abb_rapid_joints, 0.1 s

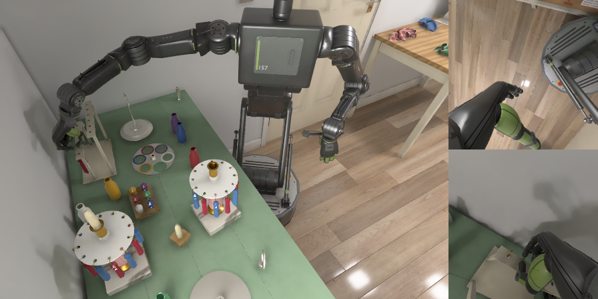R joints 55 79 -60 56 70 -63 41, 409 -720 903, -10 16 -98, 48 -86 -19, 4, tips 18 33 106, 18 59 108, 7 45 63, -11 42 56, -22 41 51. L joints -32 31 -13 126 16 -103 33, 84 267 699, -78 7 -62, -62 -20 76, 96, tips 15 12 123, 21 -106 124, 4 -106 125, -13 -107 122, -28 -104 102. Torso joints 427. Base. Camera 1026 -65 1630, -68 -10 -73, -13 99 -1
T_ROB_R: MoveAbsJ [55.2,79.3,-59.7,56.2,69.8,-62.7,41.0], vmax, fine, tool0;
T_ROB_R: g_MoveTo 3.7;
T_ROB_R: Set_thumb [18.1,33.2,106.3];
T_ROB_R: Set_index [18.2,58.6,108.3];
T_ROB_R: Set_middle [6.8,45.2,62.8];
T_ROB_R: Set_ring [-10.5,42.4,56.0];
T_ROB_R: Set_little [-22.0,41.5,51.4];
T_ROB_L: MoveAbsJ [-32.4,31.2,-13.3,126.1,15.6,-102.8,33.1], vmax, fine, tool0;
T_ROB_L: g_MoveTo 96.0;
T_ROB_L: Set_thumb [15.1,12.0,123.1];
T_ROB_L: Set_index [21.1,-105.7,124.2];
T_ROB_L: Set_middle [4.0,-106.2,125.3];
T_ROB_L: Set_ring [-12.5,-106.9,121.5];
T_ROB_L: Set_little [-28.1,-104.4,102.2];
Set_torso [427.1];
Set_base [0.0,0.0,0.0];

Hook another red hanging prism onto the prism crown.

T_ROB_R: MoveAbsJ [56.5,78.5,-59.1,54.4,69.3,-63.6,39.5], vmax, fine, tool0;
T_ROB_R: g_MoveTo 0.0;
T_ROB_R: Set_thumb [17.9,36.2,104.2];
T_ROB_R: Set_index [19.0,53.0,105.2];
T_ROB_R: Set_middle [6.8,44.5,62.4];
T_ROB_R: Set_ring [-10.7,42.6,55.6];
T_ROB_R: Set_little [-21.3,40.7,52.2];
